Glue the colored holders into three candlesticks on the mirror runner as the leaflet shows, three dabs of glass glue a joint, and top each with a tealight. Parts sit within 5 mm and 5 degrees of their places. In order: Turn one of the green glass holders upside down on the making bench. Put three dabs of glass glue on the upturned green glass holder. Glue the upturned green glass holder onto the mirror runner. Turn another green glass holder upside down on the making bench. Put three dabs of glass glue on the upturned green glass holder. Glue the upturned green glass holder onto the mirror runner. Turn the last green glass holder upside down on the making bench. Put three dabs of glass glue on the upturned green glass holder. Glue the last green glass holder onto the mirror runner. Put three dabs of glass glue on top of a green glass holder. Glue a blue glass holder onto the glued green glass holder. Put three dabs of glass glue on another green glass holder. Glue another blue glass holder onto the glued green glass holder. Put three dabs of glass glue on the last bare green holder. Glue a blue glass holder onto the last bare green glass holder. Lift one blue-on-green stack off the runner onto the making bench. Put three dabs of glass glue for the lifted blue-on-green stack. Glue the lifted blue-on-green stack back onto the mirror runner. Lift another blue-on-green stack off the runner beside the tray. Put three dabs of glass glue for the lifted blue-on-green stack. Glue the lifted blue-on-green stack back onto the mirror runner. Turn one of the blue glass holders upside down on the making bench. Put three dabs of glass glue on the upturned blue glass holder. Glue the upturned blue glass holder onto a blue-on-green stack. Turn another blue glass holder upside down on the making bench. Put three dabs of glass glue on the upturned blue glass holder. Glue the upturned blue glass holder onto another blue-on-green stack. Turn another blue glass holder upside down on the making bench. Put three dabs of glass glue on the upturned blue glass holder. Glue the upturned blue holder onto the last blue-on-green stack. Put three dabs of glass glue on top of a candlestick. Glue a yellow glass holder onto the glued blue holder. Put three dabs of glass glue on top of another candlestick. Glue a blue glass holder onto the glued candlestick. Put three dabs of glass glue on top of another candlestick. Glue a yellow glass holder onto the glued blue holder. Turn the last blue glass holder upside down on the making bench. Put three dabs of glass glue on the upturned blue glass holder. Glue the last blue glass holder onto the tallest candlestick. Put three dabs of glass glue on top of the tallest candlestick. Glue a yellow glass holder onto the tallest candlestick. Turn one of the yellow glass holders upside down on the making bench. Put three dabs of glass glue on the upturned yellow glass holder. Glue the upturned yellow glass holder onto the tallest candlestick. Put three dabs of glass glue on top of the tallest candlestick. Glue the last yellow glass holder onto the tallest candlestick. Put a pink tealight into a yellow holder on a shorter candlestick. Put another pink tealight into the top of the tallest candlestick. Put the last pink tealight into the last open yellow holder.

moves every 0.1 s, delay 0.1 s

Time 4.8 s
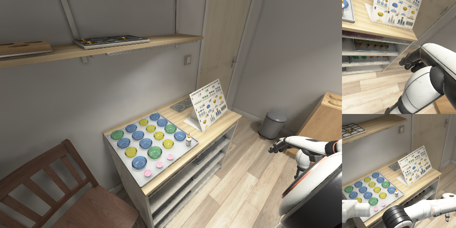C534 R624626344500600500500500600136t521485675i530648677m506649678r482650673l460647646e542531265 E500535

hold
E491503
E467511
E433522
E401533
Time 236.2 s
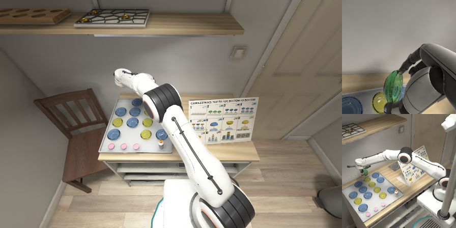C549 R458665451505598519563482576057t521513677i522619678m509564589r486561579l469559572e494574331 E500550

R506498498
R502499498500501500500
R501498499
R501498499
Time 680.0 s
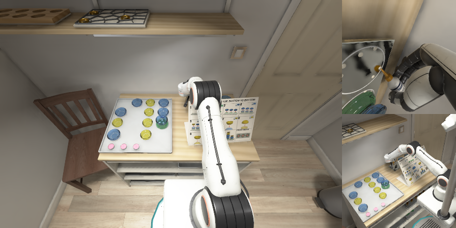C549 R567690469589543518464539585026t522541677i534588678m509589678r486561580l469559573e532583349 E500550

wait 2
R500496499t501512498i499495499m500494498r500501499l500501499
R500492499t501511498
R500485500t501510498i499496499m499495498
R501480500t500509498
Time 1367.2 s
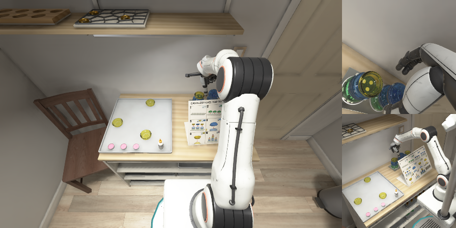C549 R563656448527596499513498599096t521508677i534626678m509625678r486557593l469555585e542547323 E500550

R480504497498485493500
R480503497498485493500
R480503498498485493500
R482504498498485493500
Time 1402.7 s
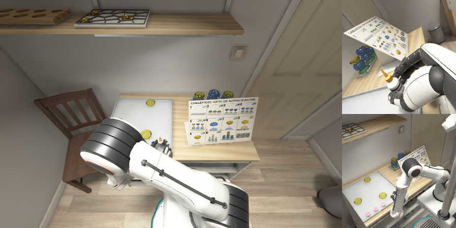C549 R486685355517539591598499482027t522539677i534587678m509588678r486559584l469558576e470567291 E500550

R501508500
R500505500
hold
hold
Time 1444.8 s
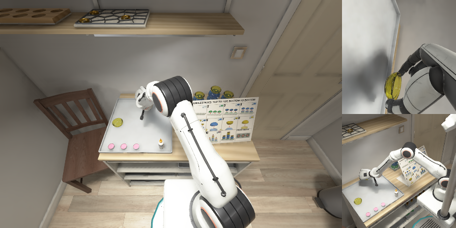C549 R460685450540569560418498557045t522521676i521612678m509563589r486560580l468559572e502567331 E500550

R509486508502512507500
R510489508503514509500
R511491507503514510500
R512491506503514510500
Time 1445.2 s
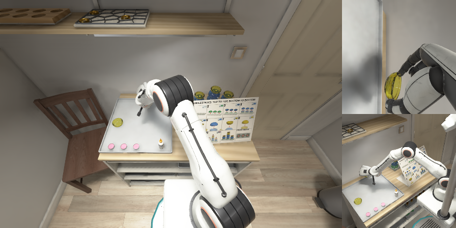C549 R464680453542572555430487570045t522521676i521612678m509563589r486560580l468559572e503566331 E500550

R512492506503514509500
R512493505504515509500
R512493505504515509500
R512494504504514509500
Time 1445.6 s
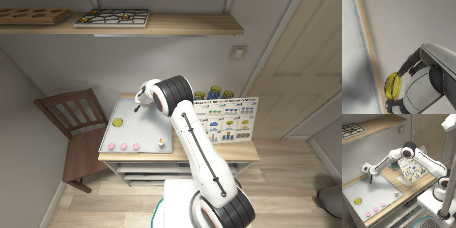C549 R469678456542576549450474583045t522521676i521612678m509563589r486560580l468559572e502567331 E500550

R512494503504514509500
R512495503504514510500
R511495503504514510500
R512496502504514509500
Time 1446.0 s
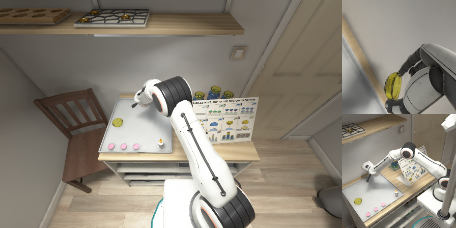C549 R474676458540580545473463589045t522521676i521611678m509563589r486560580l468559572e502568332 E500550

R512496501505514509500
R511497501505514509500
R511497501505513509500
R511498501506514509500
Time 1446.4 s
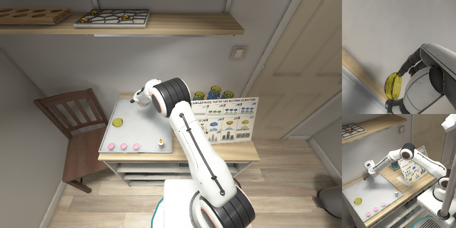C549 R478676459537583542499455589045t522521676i521611678m509563589r486560580l468559572e501570332 E500550

R511498501506514509500
R511498500506513509500
R511497500506513510500
R511497499507513510500
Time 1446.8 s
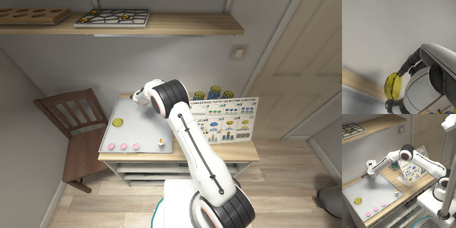C549 R483675459533584543523449583045t522521676i521611678m509563589r486560580l468559572e500572333 E500550

R511498499507513509500
R511499499507513508500
R511499499507514508500
R511499498508514509500
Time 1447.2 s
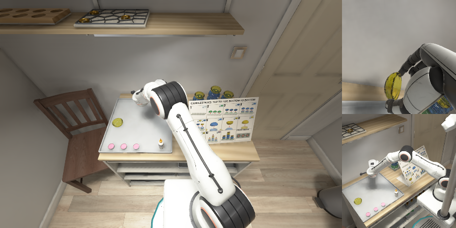C549 R487675459529584545546446571045t522521676i521611678m509563589r486560580l468559572e499575335 E500550

R511499497508513509500t500513499r499501499l501500500
R512499497508512508500
R512499497509513508500
R512500497509513508500
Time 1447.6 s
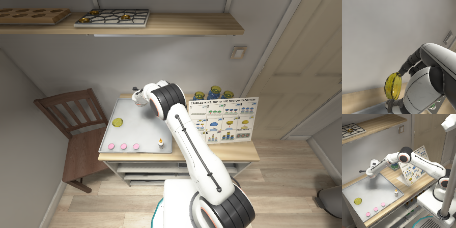C549 R491675459527582550566446553045t521520677i521611678m509563589r485561579l469559572e498578336 E500550

R512500496509513508500
R513499495509514508500
R513500495509513507500
R514501494509513507500
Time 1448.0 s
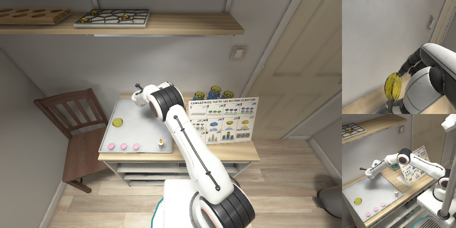C549 R496676458527578556581450530045t521520677i521611678m509563589r485561579l469559572e497581337 E500550

R514500494509513507500
R514500494509514507500
R515502493509513506500
R515502492509513506500
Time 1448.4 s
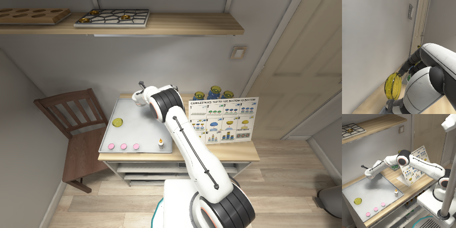C549 R502676456531573561590457506045t521520677i521611678m509563589r485561579l469559572e497585339 E500550

R515501491509514506500
R515501491509514506500
R516501490509514506500
R516502489508514506500
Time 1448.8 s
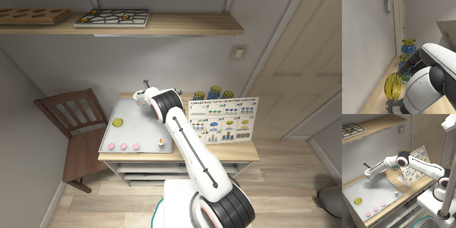C549 R509677452537567564592467482045t521520677i521611678m509563589r485561579l469559572e497588340 E500550

R516503488507514506500
R516504488507515506500
R517504487507515506500
R517505486507515505500
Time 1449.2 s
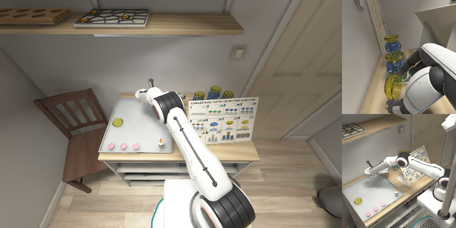C549 R516679447545564563588479458045t520521677i521611678m509563589r485561579l469559572e499591342 E500550

R517505486507515505500
R516505486506516506500
R516505486505516506500t502514498
R514507486505515505500
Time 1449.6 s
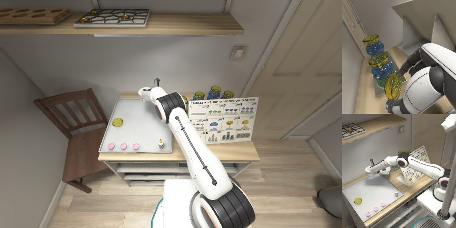C549 R523681441554562557577491437045t520521677i521611678m509563589r485561579l469559572e501594344 E500550

R512508487505513504500
R509509490504510502500
R506511493504506499500
R503514494504503497500
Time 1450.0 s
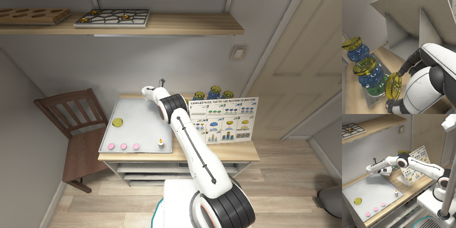C549 R528686437561560552565499424045t521521676i521611678m509563589r485561579l469559572e503598346 E500550

R500513497503500496500
R500509498502500497500
R500506498502500498500
hold
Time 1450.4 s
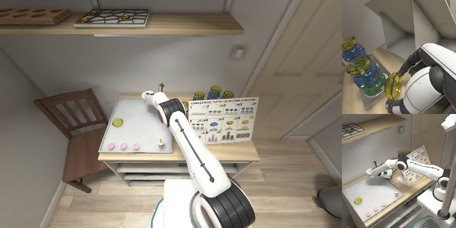C549 R528691435565555553564499423045t521521676i521611678m509563589r485561579l469559572e502604347 E500550

R501500499
hold
hold
R501500500
R502501500
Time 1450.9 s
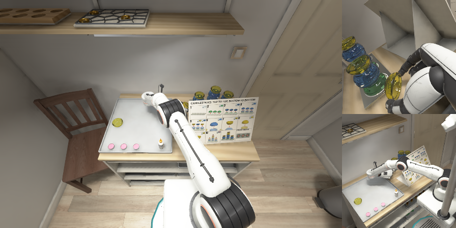C549 R528691436565554554564499423045t521521676i521611678m509563589r485561579l469559572e501605347 E500550

R502503499
R501504499
R499504498
R498501497
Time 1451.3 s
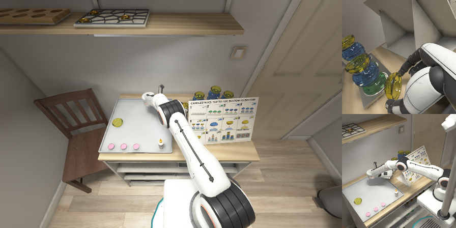C549 R528693436565554553564499423045t521521676i521611678m509563589r485561579l469559572e501607347 E500550

R497500496
R497500496500500501500
R496500495
R496500495t500513499i501487498
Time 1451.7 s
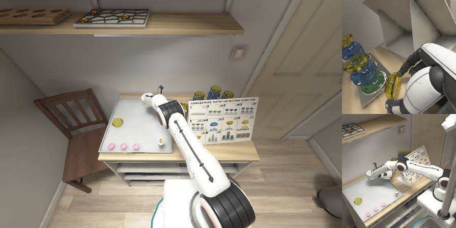C549 R527694435564554554564500423045t522521676i521611678m509563589r485561579l469559572e501607346 E500550

R496501495499500501500
R496500496499500502500
R496500496498500503500
R497500496497500504500
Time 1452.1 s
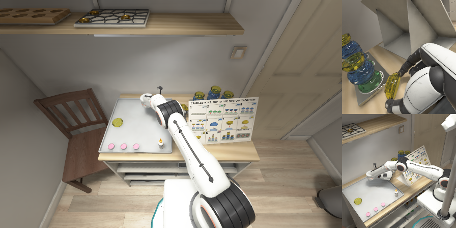C549 R525695433564556553564500423044t522522676i521610678m509563589r485561579l469559572e500606346 E500550

R498500496495500506500
R499500497494500508500
R499500497493500508500t500514499i502487499
R499500497493500508500
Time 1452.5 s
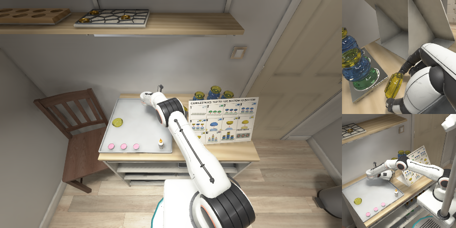C549 R523695432559564549564500423041t522524676i521608678m509563589r485561579l469559572e501602346 E500550

R499500497494500508500
R500501498495500507500
R499502497495500506500
R499502497495500506500
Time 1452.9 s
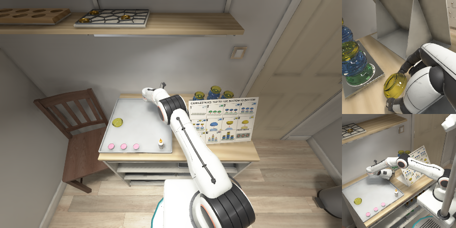C549 R521697431551574543564500423040t521524677i522608678m509563589r485561579l469559572e503599346 E500550

R499502498495500507500
R500502498495500506500
R500501498496500505500
R500501499497500504500
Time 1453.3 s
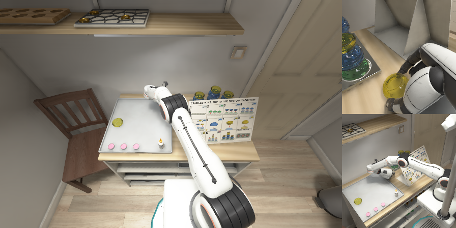C549 R520698430544582537564500423040t521524677i522608678m509563589r485561579l469559572e504598347 E500550

R501500499
hold
hold
Rt500510499i500490499
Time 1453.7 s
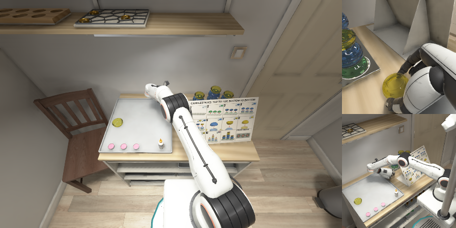C549 R520699429542584535564500423040t522525677i522608678m509563589r485561579l469559572e505597347 E500550

Rt500504500i500496500
Rt500499500i500501500l500500501
Rt500499500l500500501
Rt500498500i501502500l501500500
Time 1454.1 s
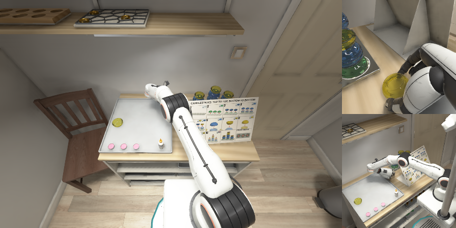C549 R520699429542584535564500423042t522523677i522609678m509563589r485561579l468559572e505597347 E500550

Rt499498500i500502500l501500500
Rt499494500i500505500m500500502r500499501l501499501
Rt499488500i500511500m500499508r500498506l501497504
Rt498486499i499513499m500498510r500498505l502496505
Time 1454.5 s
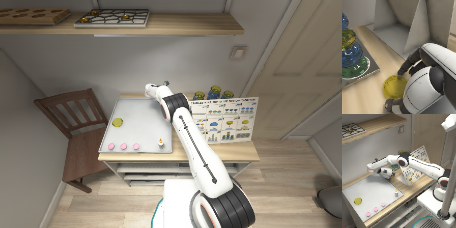C549 R520699429541584535564500423047t522520677i522614678m509563591r485560580l468559573e505597347 E500550

Rt498488499i499511499m500498510r500498509l501498507
Rt498492499i499503500m500500508r500500506
Ri500497500r500501505l501500503
Rt499500500i500498500m500501503r500499505l501500505
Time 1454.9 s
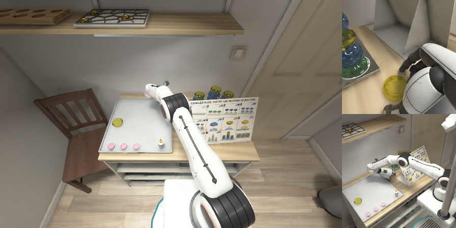C549 R520699429542584535564500423065t521507676i521625678m509561603r485558590l469556580e505597347 E500550

Rt500509500i500494500m500501500r500499503l501500503
Rt501515500i501491500m500500496r500499497l500501498
Rt501517500i501488500l501500496
Rt500508500i500492500m500500495r500500496l501501496
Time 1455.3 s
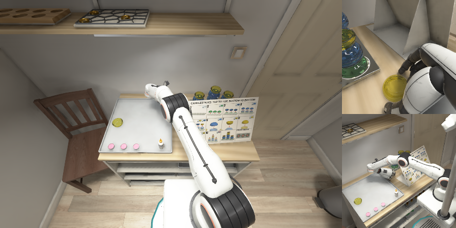C549 R520699429542584535564500423051t522517676i522616678m509562602r486558590l470556582e505597347 E500550

Rt499500500i499500500m500500496r500501496l501501497
Rt499502500i499499500m500500496r500501496l500501497
Rt499500500i499502500m500500497r500501497
Rt499491500i500508500m500500502r500500502l500499502
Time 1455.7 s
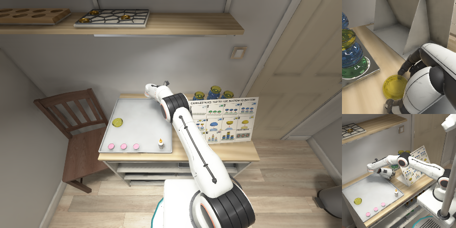C549 R520699429542584535564500423045t522521676i521613678m509562597r486558586l470557577e505597347 E500550

Rm500500505r500499504l500499504
R501497499m500500506r500499505l500499505
R500494499r500500504
R500488499499499501500t500500501i500499500m500500504r500500503l500500503
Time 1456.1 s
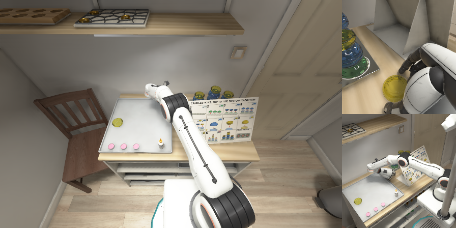C549 R520698429542584535564500423057t521513676i521620678m509562602r486557590l470556582e505597347 E500550

R501483499499498501500t500499500i500501500r500500503
R501479499499498502500l501500502
R500479498498497502500i500501500
R497480497496495502500
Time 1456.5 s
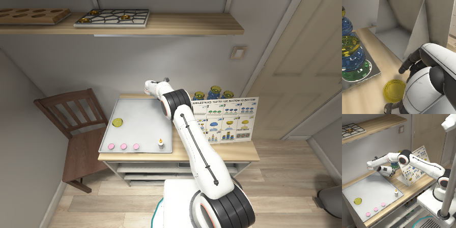C549 R520691429538585535567500425058t521512676i521621678m509562605r486557593l470556584e506591346 E500550

R493484496495493502500
R490489496494489502500
R488493495493486501500
R487494495493485502500
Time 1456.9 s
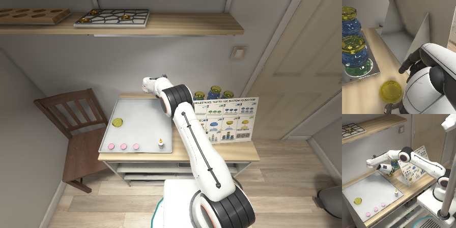C549 R515686428531589532577497436059t521512676i521621678m509562605r486557594l470556585e506583343 E500550

R486494495493485502500
R486495494492485502500
R485495493492485502500
R486495492492484502500
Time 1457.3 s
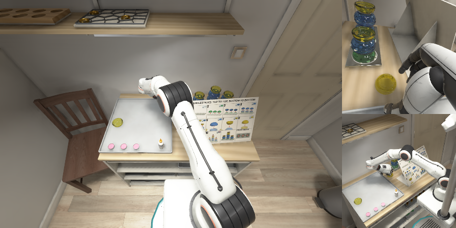C549 R508684425521594528589493456059t521511676i521621678m509562605r486557594l470556585e504577339 E500550

R485495491492484502500
R486496490492485501500
R485496489492485501500
R485495489492484501500
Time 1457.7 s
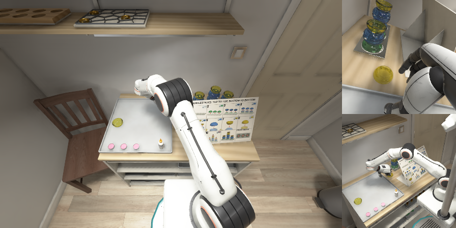C549 R501683421514597520598491480059t521511676i521621678m509562605r486557594l470556585e503571334 E500550

R486496488492484501500
R486496488492485501500
R486496487491485501500
R486496486491485501500
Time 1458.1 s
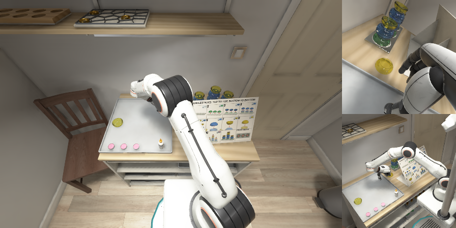C549 R494682416509599510599491505059t521511676i521621678m509562605r486557594l470556585e502566330 E500550

R486496484492484501500
R486496483492485500500
R486495483491485500500
R486496483491484500500
